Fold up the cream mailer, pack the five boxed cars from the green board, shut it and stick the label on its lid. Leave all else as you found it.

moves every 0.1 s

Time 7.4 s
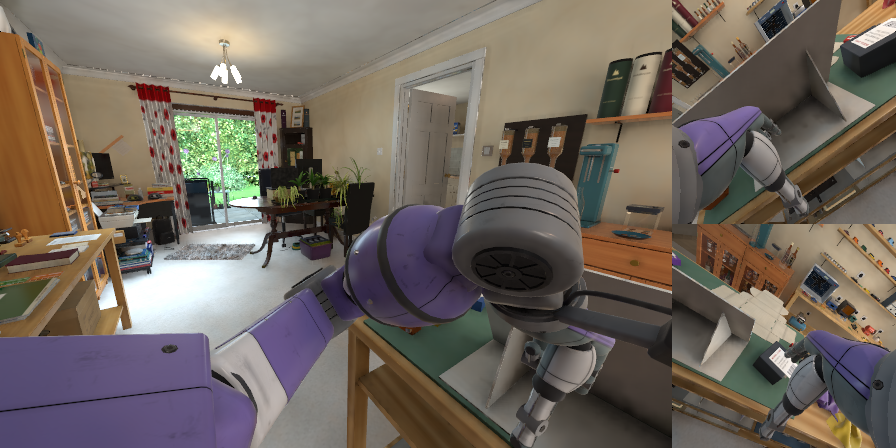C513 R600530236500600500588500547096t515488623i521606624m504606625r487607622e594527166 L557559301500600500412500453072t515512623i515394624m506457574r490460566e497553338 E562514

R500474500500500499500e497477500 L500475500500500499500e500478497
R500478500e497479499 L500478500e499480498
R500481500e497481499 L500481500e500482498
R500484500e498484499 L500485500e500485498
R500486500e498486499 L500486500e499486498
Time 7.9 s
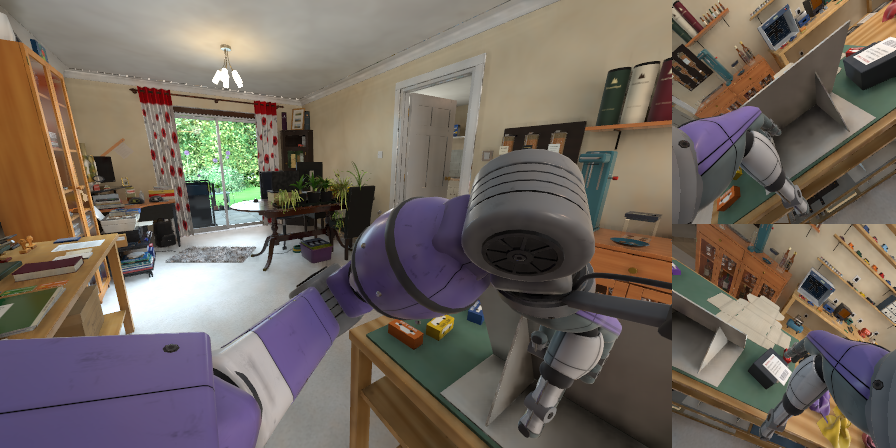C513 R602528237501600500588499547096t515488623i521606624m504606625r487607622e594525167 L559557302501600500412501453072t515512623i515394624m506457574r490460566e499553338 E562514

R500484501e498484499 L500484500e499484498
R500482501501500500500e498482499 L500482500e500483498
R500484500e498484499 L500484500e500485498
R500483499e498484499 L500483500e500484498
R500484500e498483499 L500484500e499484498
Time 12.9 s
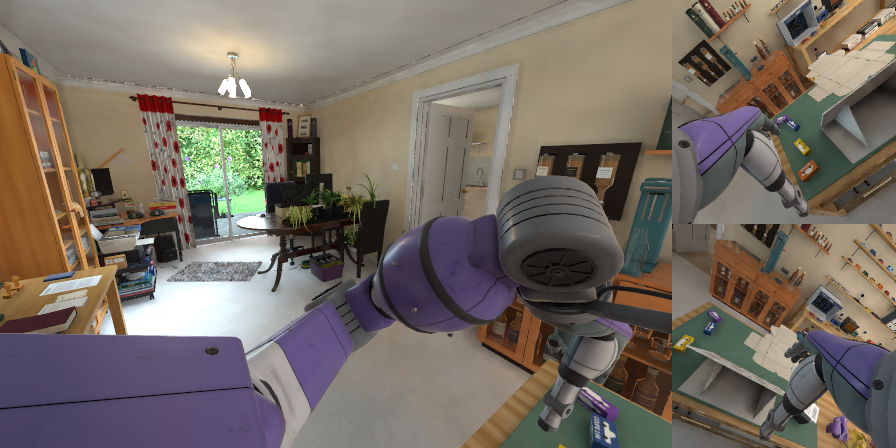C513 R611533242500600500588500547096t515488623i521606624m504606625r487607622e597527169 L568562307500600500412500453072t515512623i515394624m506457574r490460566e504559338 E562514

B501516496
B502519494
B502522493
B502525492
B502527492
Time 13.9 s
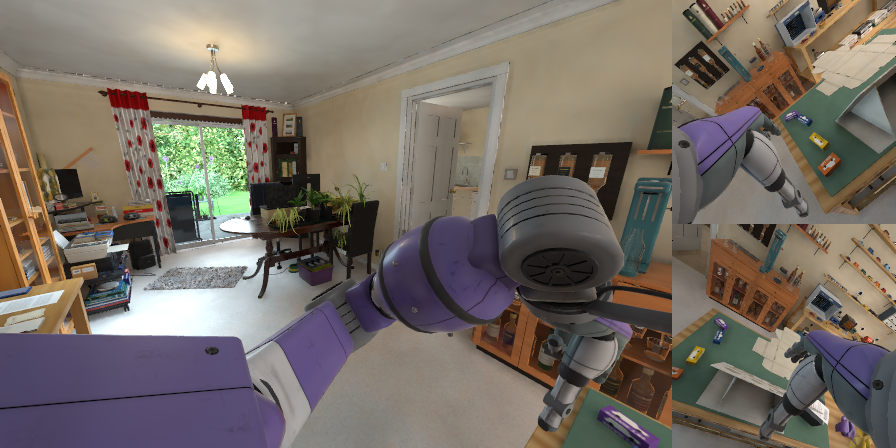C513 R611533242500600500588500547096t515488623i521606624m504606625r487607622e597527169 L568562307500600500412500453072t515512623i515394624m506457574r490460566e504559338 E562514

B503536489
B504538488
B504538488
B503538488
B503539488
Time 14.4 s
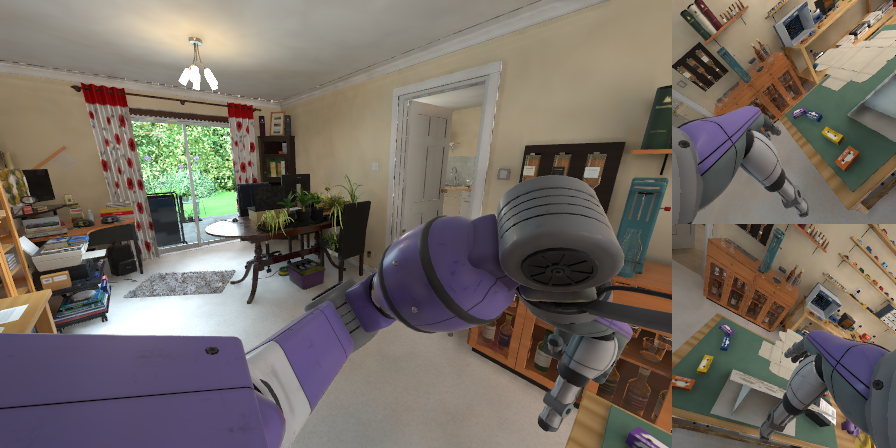C513 R611533242500600500588500547096t515488623i521606624m504606625r487607622e597527168 L568562307500600500412500453072t515512623i515394624m506457574r490460566e504559338 E562514

B503537489
B503536489
B504536489
B504535489
B503534489
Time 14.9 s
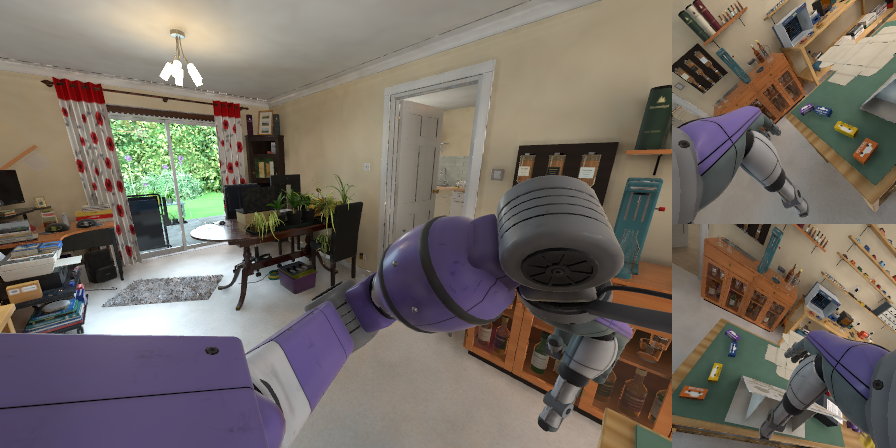C513 R611532242500600500588500547096t515488623i521606624m504606625r487607622e597527169 L568562307500600500412500453072t515512623i515394624m506457574r490460566e504559338 E562514

B502532490
B502529491
B502527492
B502525492
B502521493
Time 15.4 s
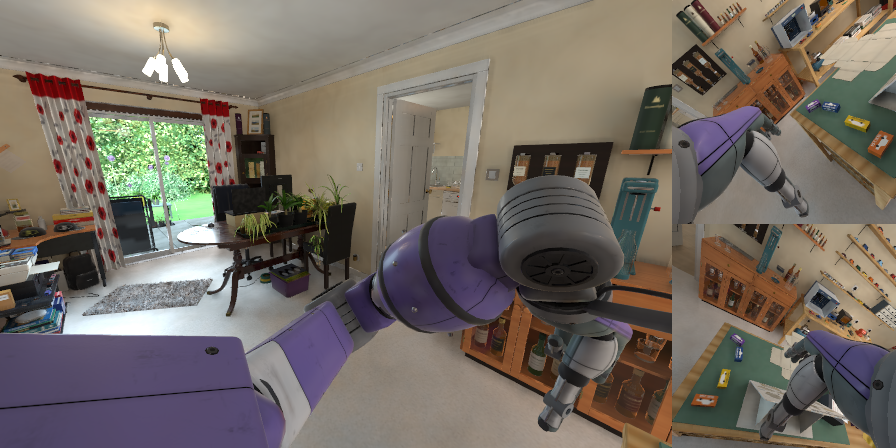C513 R611532242500600500588500547096t515488623i521606624m504606625r487607622e597527168 L568562307500600500412500453072t515512623i515394624m506457574r490460566e504559338 E562514

B502518494
B502516495
B501513496
B500510497
B500506498
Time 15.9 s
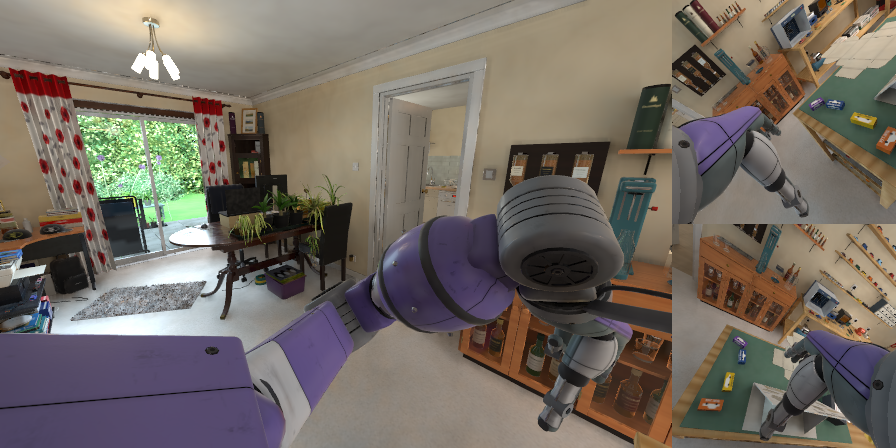C514 R611532242500600500588500547096t515488623i521606624m504606625r487607622e597527168 L568562307500600500412500453072t515512623i515394624m506457574r490460566e504559337 E562514

hold
B500501499
B501503497
B501506493
B501509490
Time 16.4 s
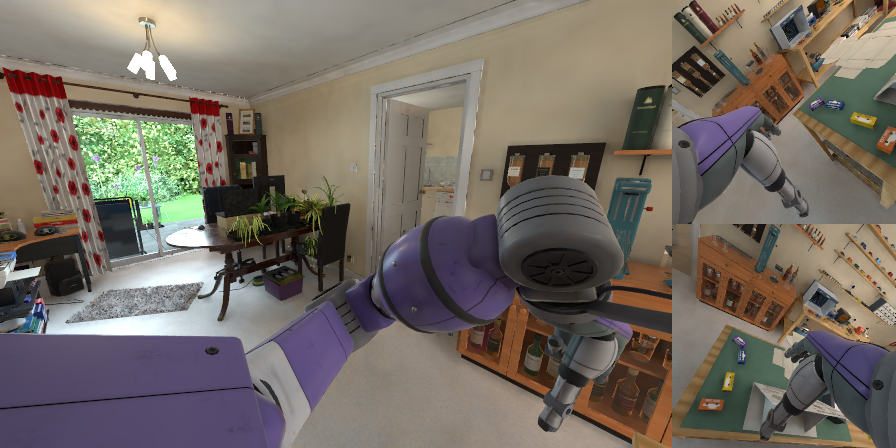C513 R611533242500600500588500547096t515488623i521606624m504606625r487607622e597527169 L568562307500600500412500453072t515512623i515394624m506457574r490460566e504559338 E562514

B501511487
B501514484
B501516481
B501518479
B502521476
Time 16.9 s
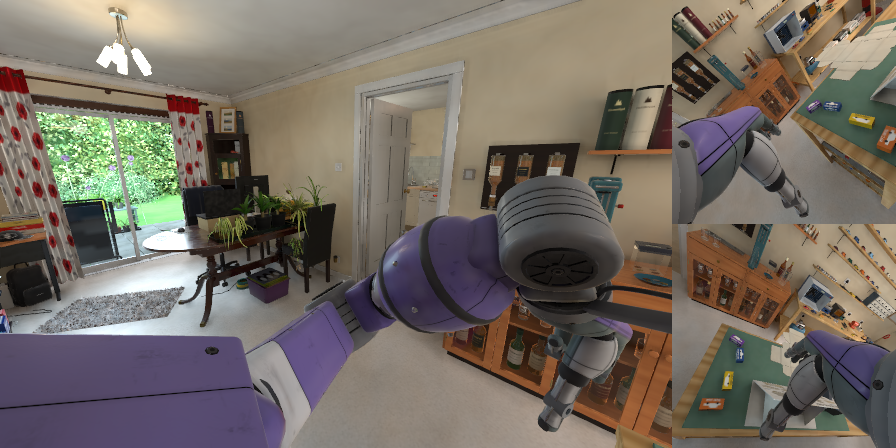C513 R611533242500600500588500547096t515488623i521606624m504606625r487607622e597527169 L568562307500600500412500453072t515512623i515394624m506457574r490460566e504559338 E562514

B503523473
B503524471
B503526468
B503529466
B503531463
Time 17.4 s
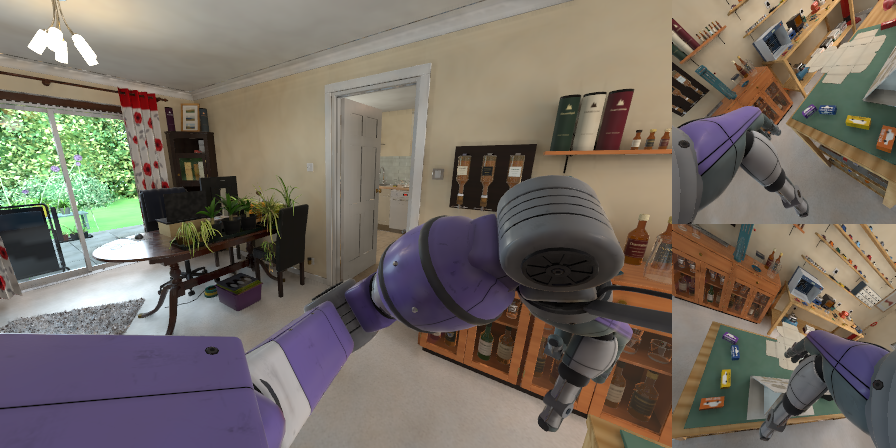C513 R611533242500600500588500547096t515488623i521606624m504606625r487607622e597527169 L568562307500600500412500453072t515512623i515394624m506457574r490460566e504559338 E562514

B503532462
B504533461
B504534460
B504536457
B504537456
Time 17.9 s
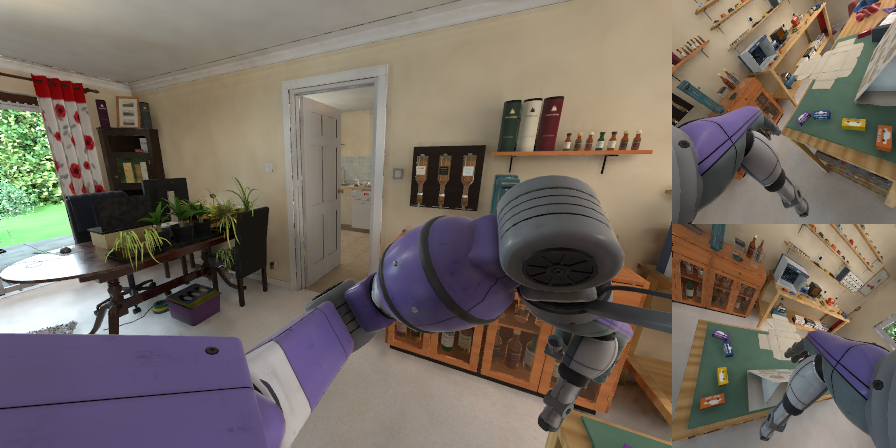C513 R611533242500600500588500547096t515488623i521606624m504606625r487607622e597527169 L568562307500600500412500453072t515512623i515394624m506457574r490460566e504559338 E562514

B504537456
B505538454
B505538454
B505540453
B504540453
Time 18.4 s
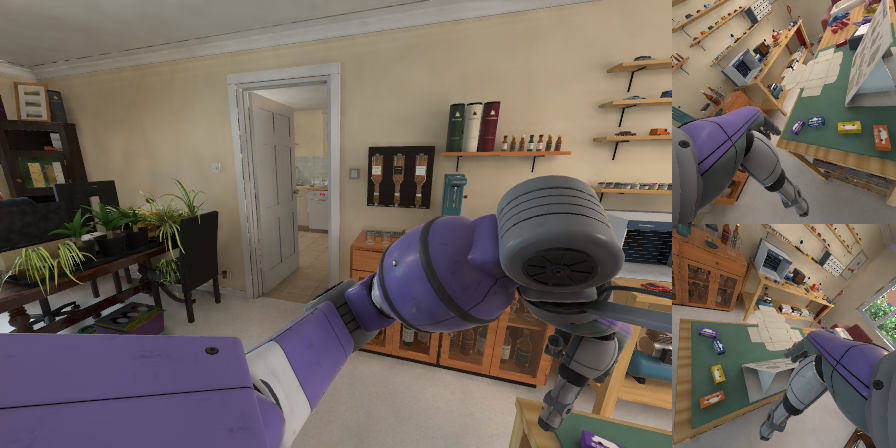C513 R611533242500600500588500547096t515488623i521606624m504606625r487607622e597527169 L568562307500600500412500453072t515512623i515394624m506457574r490460566e504559338 E562514

B504539453
B505538454
B505539453
B504538455
B504538455
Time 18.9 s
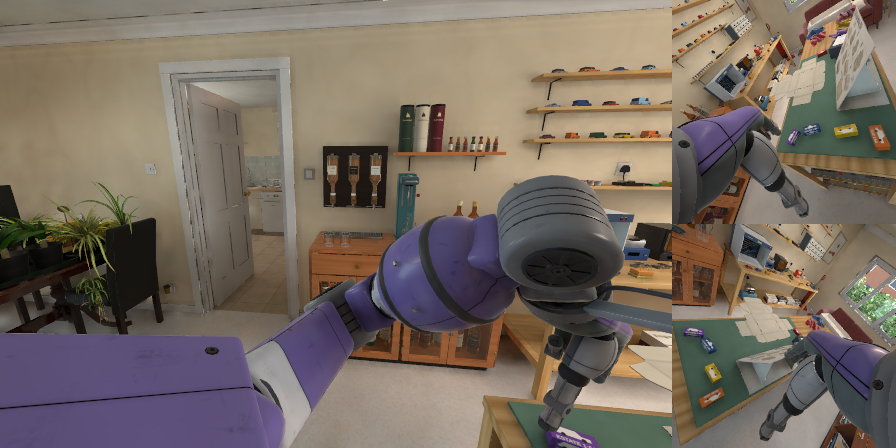C513 R611533242500600500588500547096t515488623i521606624m504606625r487607622e597527168 L568562307500600500412500453072t515512623i515394624m506457574r490460566e504559338 E562514

B504538456
B504536458
B504535458
B504533460
B504531463
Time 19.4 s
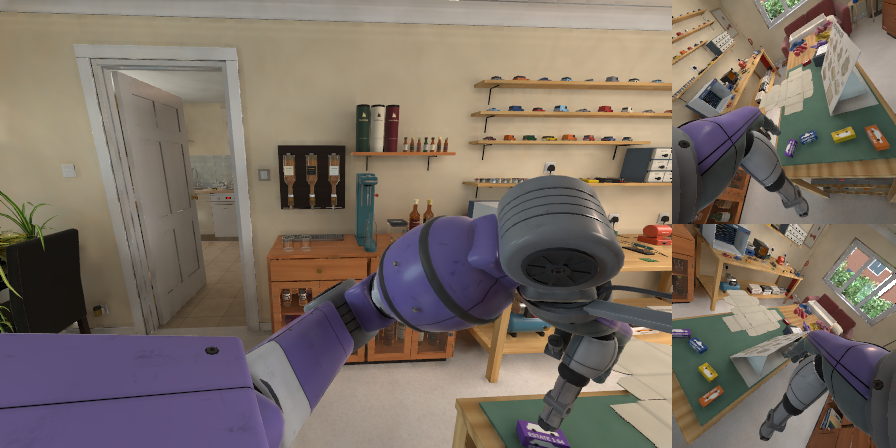C513 R611532242500600500588500547096t515488623i521606624m504606625r487607622e597527168 L568562307500600500412500453072t515512623i515394624m506457574r490460566e504559338 E562514

B503529465
B503528466
B503527467
B503526470
B502523473
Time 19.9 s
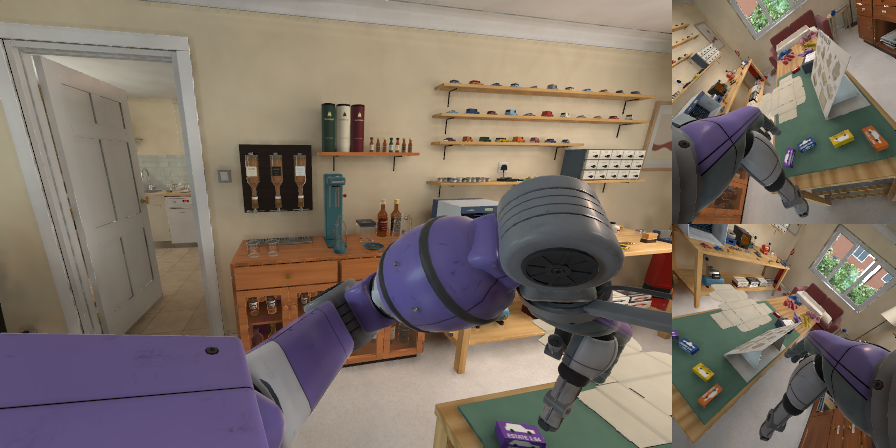C513 R611532242500600500588500547096t515488623i521606624m504606625r487607622e597527168 L568562307500600500412500453072t515512623i515394624m506457574r490460566e504559338 E562514

B502521476
B502518479
B501516481
B501513484
B501511486
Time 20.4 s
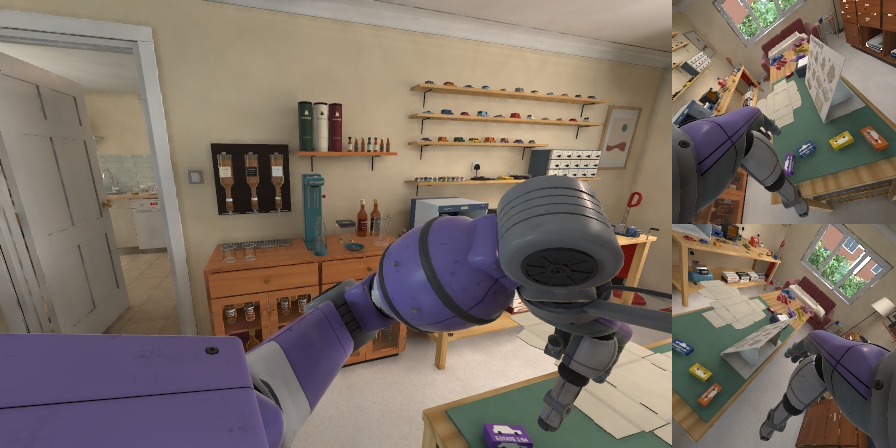C513 R611532242500600500588500547096t515488623i521606624m504606625r487607622e597527168 L568562307500600500412500453072t515512623i515394624m506457574r490460566e504559338 E562514

B501509490
B500506493
B500504496
hold
B500502499
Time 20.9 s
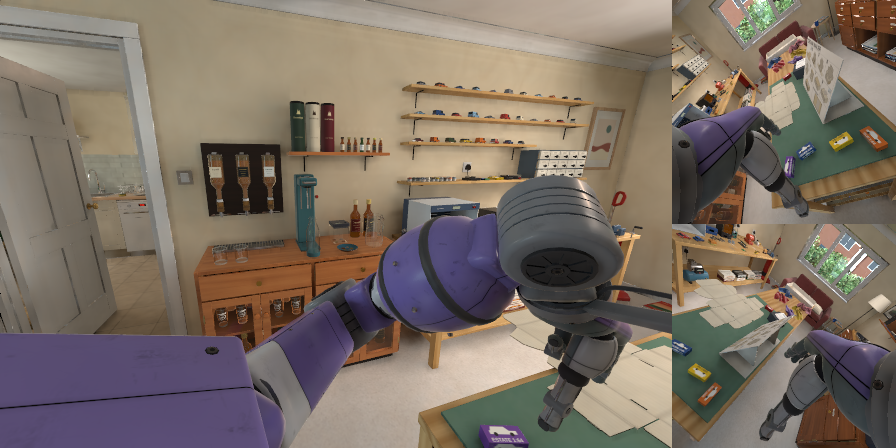C513 R611532242500600500588500547096t515488623i521606624m504606625r487607622e597527169 L568562307500600500412500453072t515512623i515394624m506457574r490460566e504559338 E562514

B500504497
B500507496
B500510495
B499513493
B499516491
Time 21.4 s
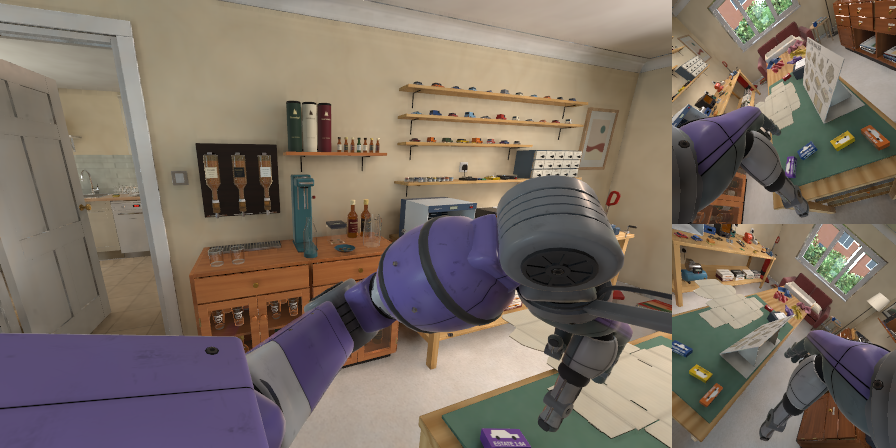C513 R611533242500600500588500547096t515488623i521606624m504606625r487607622e597527169 L568562307500600500412500453072t515512623i515394624m506457574r490460566e504559338 E562514

B499518491
B499521490
B499523488
B499525487
B499527486
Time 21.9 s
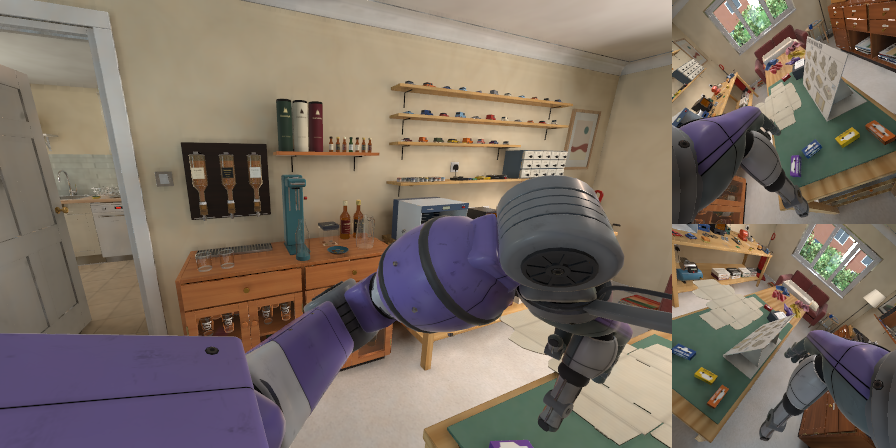C513 R611532242500600500588500547096t515488623i521606624m504606625r487607622e597527169 L568562307500600500412500453072t515512623i515394624m506457574r490460566e504559338 E562514

B499529485
B499531484
B499532483
B499533482
B499535481
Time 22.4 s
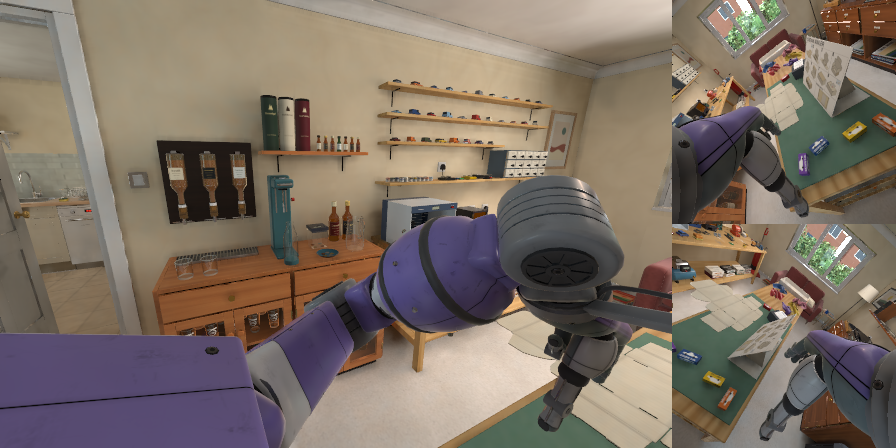C513 R611532242500600500588500547096t515488623i521606624m504606625r487607622e597527168 L568562307500600500412500453072t515512623i515394624m506457574r490460566e504559338 E562514

B499537481
B499538481
B499539480
B499538480
B499539479
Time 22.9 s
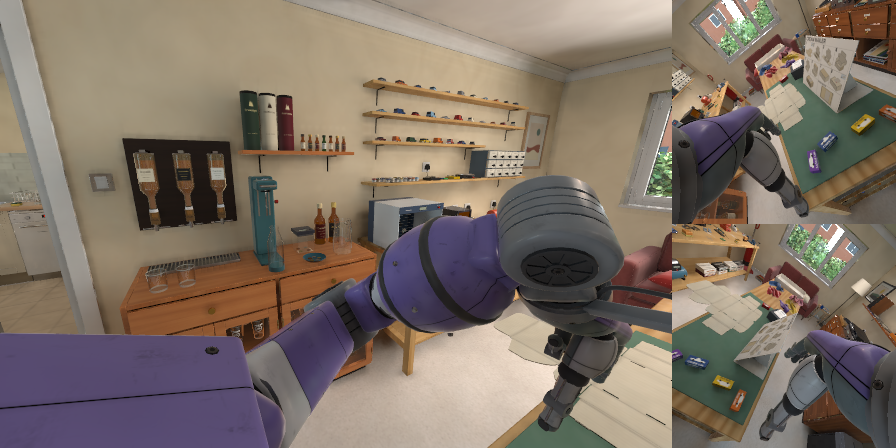C513 R611532242500600500588500547096t515488623i521606624m504606625r487607622e597527168 L568562307500600500412500453072t515512623i515394624m506457574r490460566e504559338 E562514

B498540479
B498540479
B499539480
B499539480
B499538480
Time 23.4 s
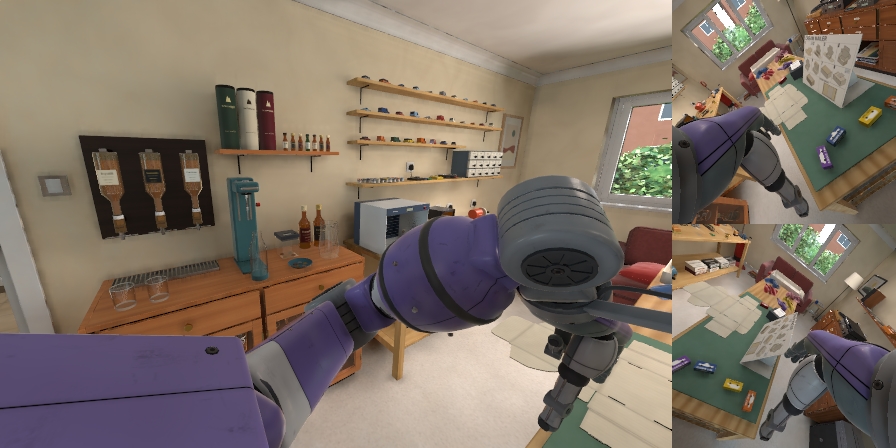C513 R611532242500600500588500547096t515488623i521606624m504606625r487607622e597527169 L568562307500600500412500453072t515512623i515394624m506457574r490460566e504559338 E562514

B499537480
B499535481
B499534482
B499534483
B499532484
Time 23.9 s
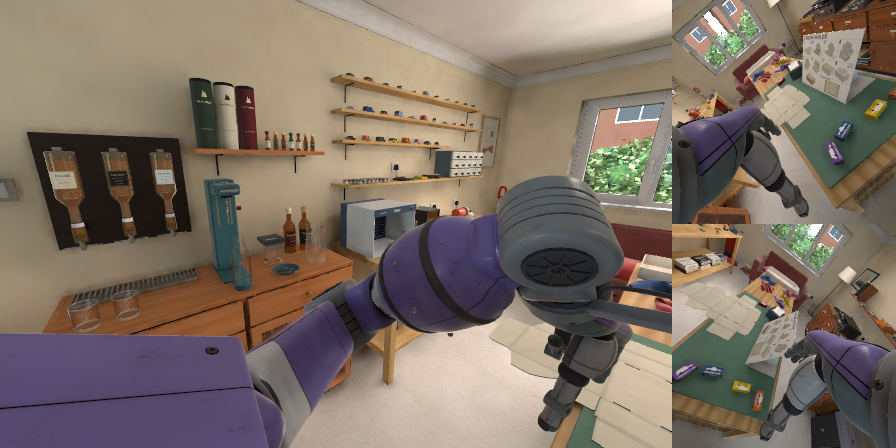C513 R611533242500600500588500547096t515488623i521606624m504606625r487607622e597527169 L568562307500600500412500453072t515512623i515394624m506457574r490460566e504559338 E562514

B499530484
B499528485
B499526486
B499523488
B499521489
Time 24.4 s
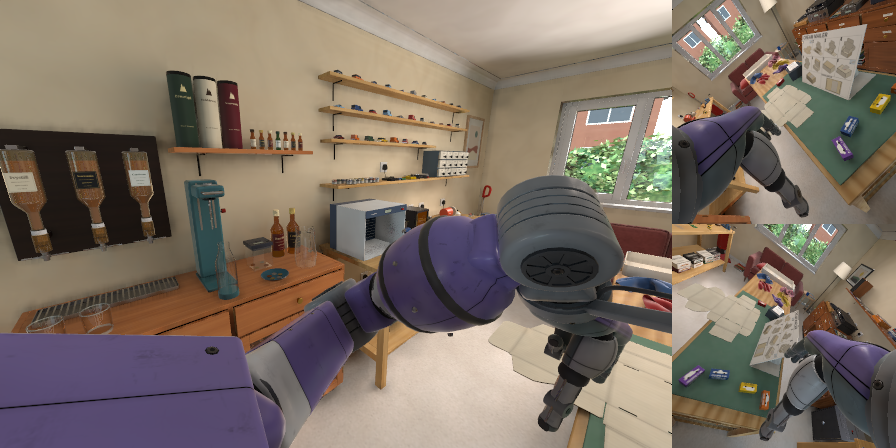C513 R611532242500600500588500547096t515488623i521606624m504606625r487607622e597527168 L568562307500600500412500453072t515512623i515394624m506457574r490460566e504559338 E562514

B499519490
B499517491
B499514493
B499511495
B500508496
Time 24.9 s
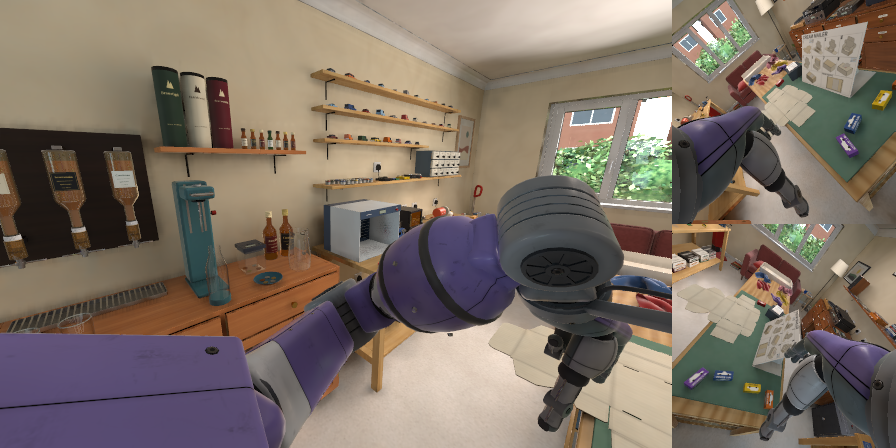C513 R611532242500600500588500547096t515488623i521606624m504606625r487607622e597527168 L568562307500600500412500453072t515512623i515394624m506457574r490460566e504559338 E562514

B500505497
B500503498
hold
B500502498
B499504496
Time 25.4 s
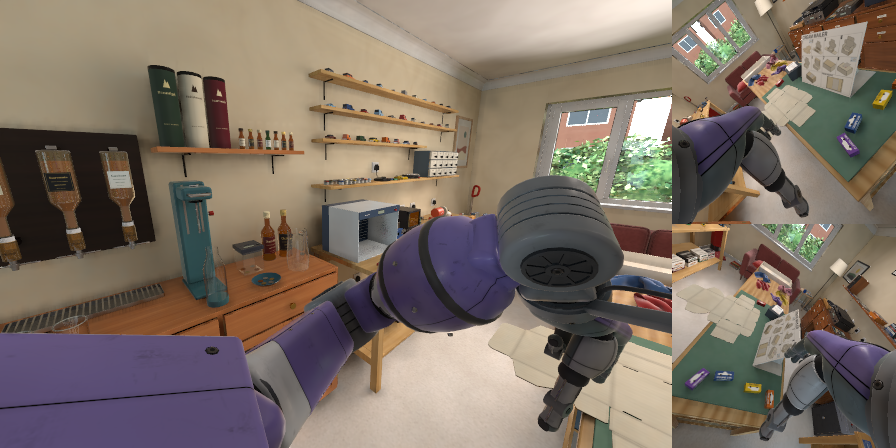C513 R611533242500600500588500547096t515488623i521606624m504606625r487607622e597527169 L568562307500600500412500453072t515512623i515394624m506457574r490460566e504559338 E562514

B499507494
B500509493
B500510491
B499512489
B499514487
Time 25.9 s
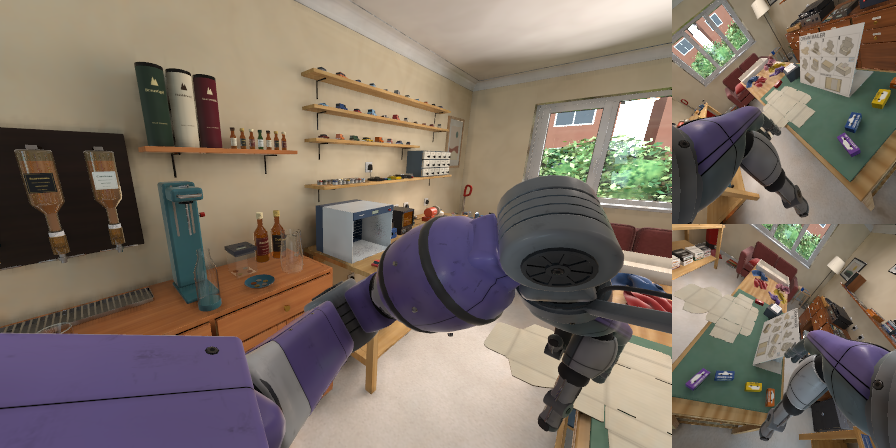C513 R611533242500600500588500547096t515488623i521606624m504606625r487607622e596527169 L568562307500600500412500453072t515512623i515394624m506457574r490460566e504559338 E562514

B499516485
B499518483
B498519482
B498521480
B499523478
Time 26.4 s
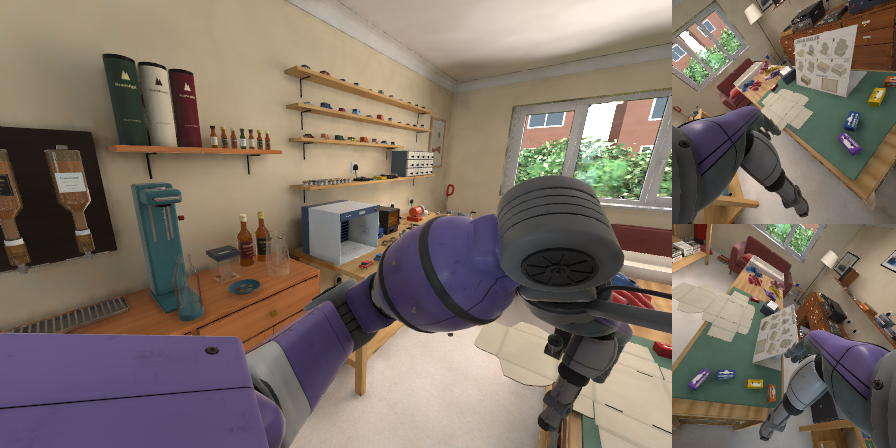C513 R611533242500600500588500547096t515488623i521606624m504606625r487607622e597527169 L568562307500600500412500453072t515512623i515394624m506457574r490460566e504559338 E562514

B499525477
B498527476
B498528474
B498529472
B499531471
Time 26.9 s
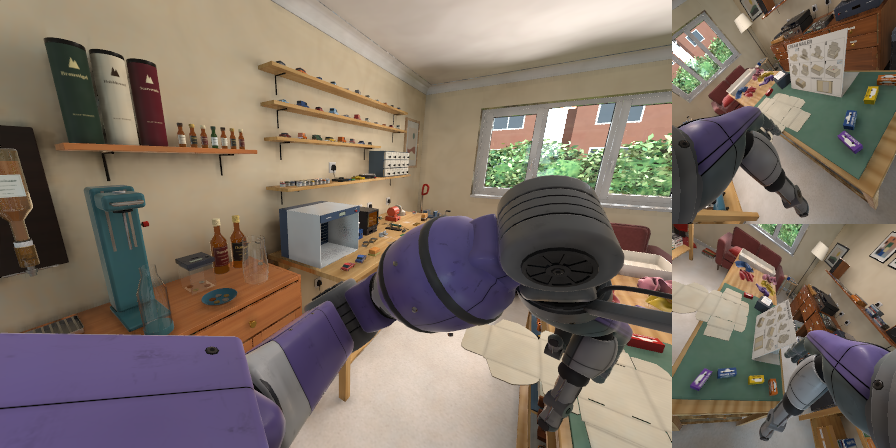C513 R611532242500600500588500547096t515488623i521606624m504606625r487607622e597527169 L568562307500600500412500453072t515512623i515394624m506457574r490460566e504559338 E562514

B499532470
B498533469
B498534468
B498535467
B498536466
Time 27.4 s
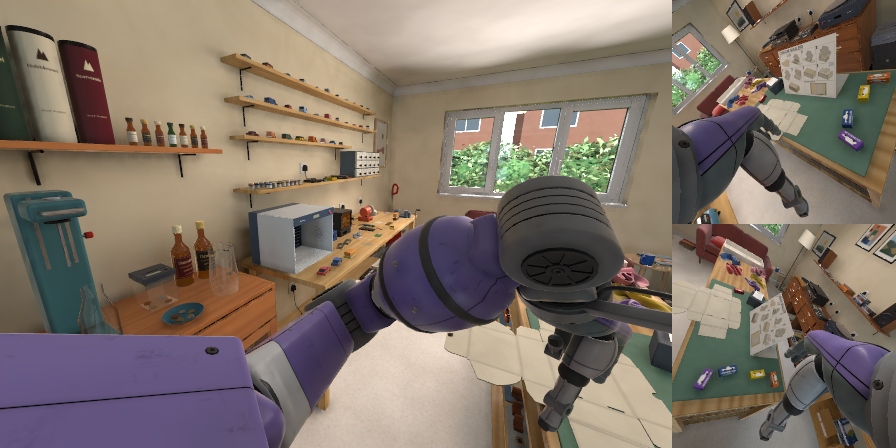C513 R611532242500600500588500547096t515488623i521606624m504606625r487607622e597527169 L568562307500600500412500453072t515512623i515394624m506457574r490460566e504559338 E562514

B498537466
B498538464
B498538464
B498540463
B498540463
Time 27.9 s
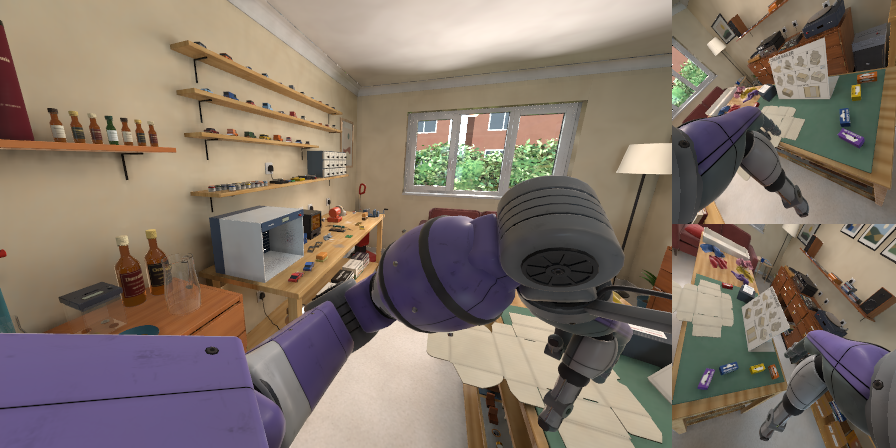C513 R611532242500600500588500547096t515488623i521606624m504606625r487607622e597527169 L568562307500600500412500453072t515512623i515394624m506457574r490460566e504559338 E562514

B498540463
B498539464
B498540463
B498541461
B498540463
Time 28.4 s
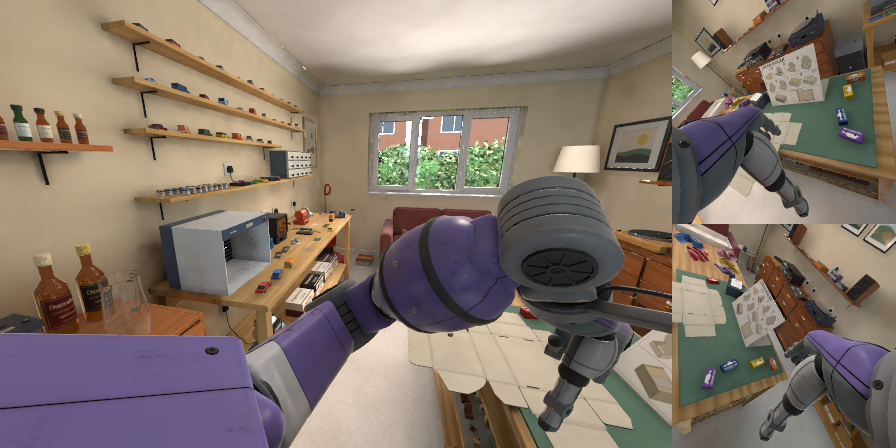C513 R611532242500600500588500547096t515488623i521606624m504606625r487607622e597527169 L568562307500600500412500453072t515512623i515394624m506457574r490460566e504559338 E562514

B499540463
B499539463
B498540462
B498539463
B498538465
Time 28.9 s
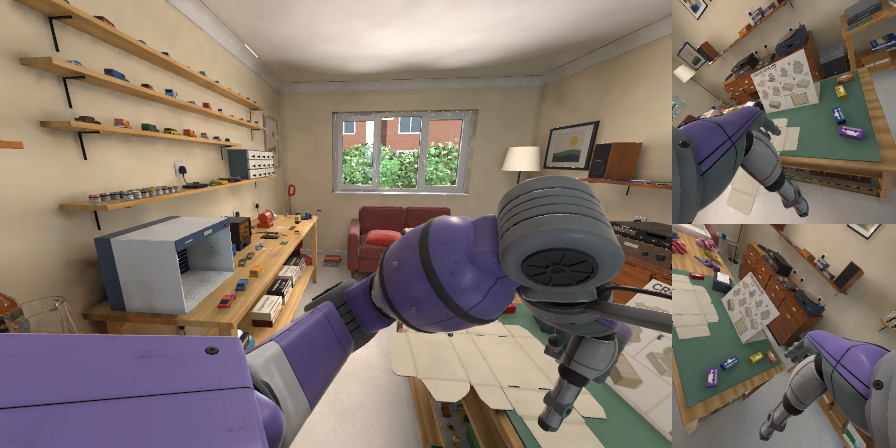C513 R611532242500600500588500547096t515488623i521606624m504606625r487607622e597527168 L568562307500600500412500453072t515512623i515394624m506457574r490460566e505559338 E562514

B498537465
B498536466
B498536466
B498535468
B498534468
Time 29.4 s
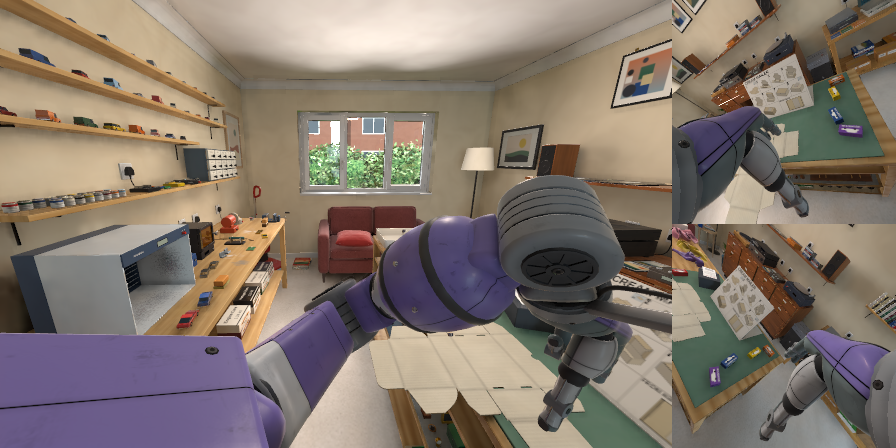C513 R611532242500600500588500547096t515488623i521606624m504606625r487607622e597527169 L568562307500600500412500453072t515512623i515394624m506457574r490460566e504559338 E562514

B498533469
B498531471
B499530472
B499529473
B498528474
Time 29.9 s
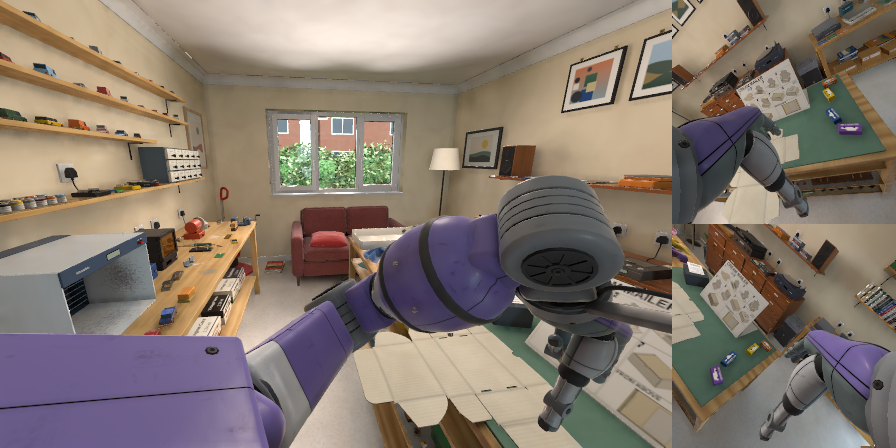C513 R611532242500600500588500547096t515488623i521606624m504606625r487607622e597527169 L568562307500600500412500453072t515512623i515394624m506457574r490460566e504559338 E562514

B498527475
B498525477
B499523478
B499521480
B499520481
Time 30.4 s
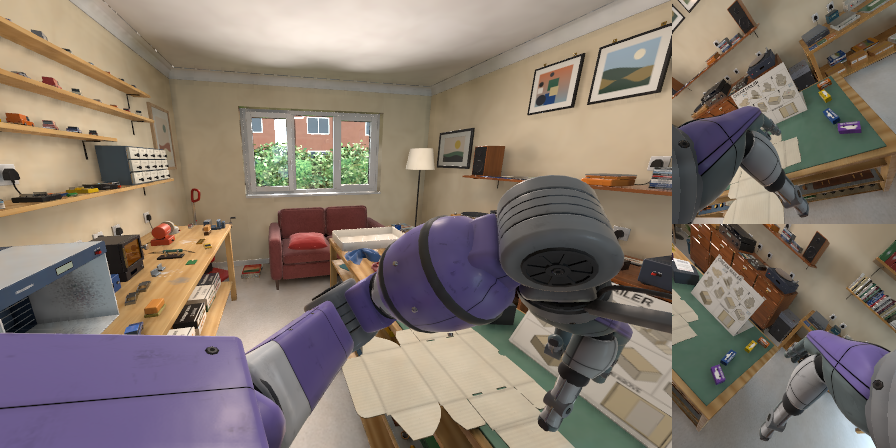C513 R611532242500600500588500547096t515488623i521606624m504606625r487607622e597527169 L568562307500600500412500453072t515512623i515394624m506457574r490460566e504559338 E562514

B499518484
B499516486
B499514487
B499512488
B499510490
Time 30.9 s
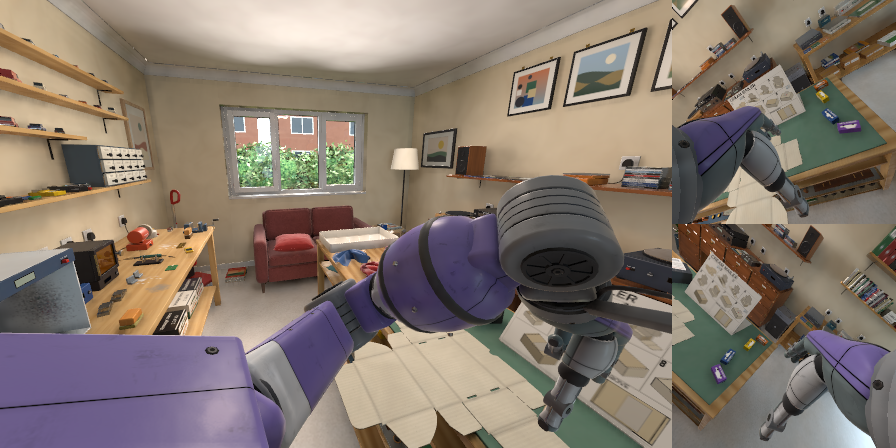C513 R611532242500600500588500547096t515488623i521606624m504606625r487607622e597527168 L568562307500600500412500453072t515512623i515394624m506457574r490460566e504559338 E562514

B499508493
B499506495
B500504496
hold
B500501499
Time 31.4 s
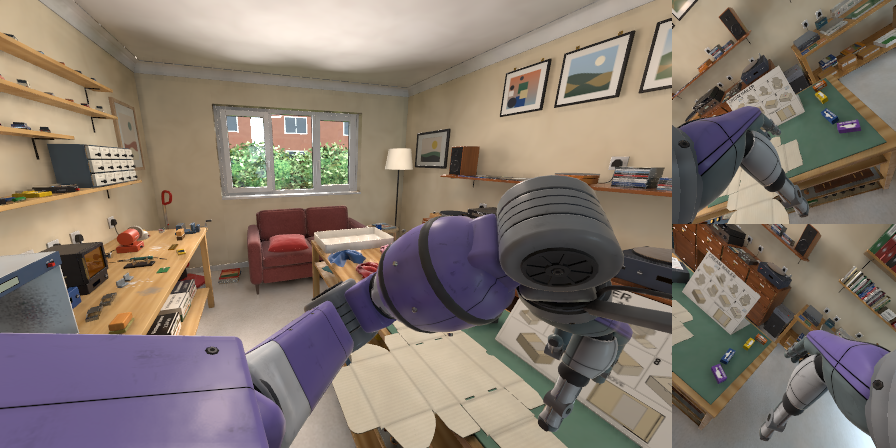C513 R611532242500600500588500547096t515488623i521606624m504606625r487607622e597527168 L568562307500600500412500453072t515512623i515394624m506457574r490460566e504559338 E562514

B499503499
B499505499
B500508499
B500511498
B499513497
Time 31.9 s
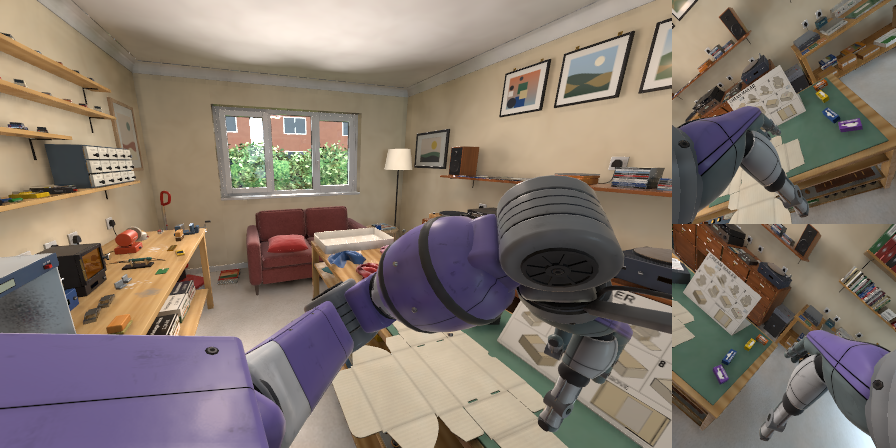C513 R611533242500600500588500547096t515488623i521606624m504606625r487607622e597527169 L568562307500600500412500453072t515512623i515394624m506457574r490460566e504559338 E562514

B499515497
B499518497
B498520497
B498522496
B499524495
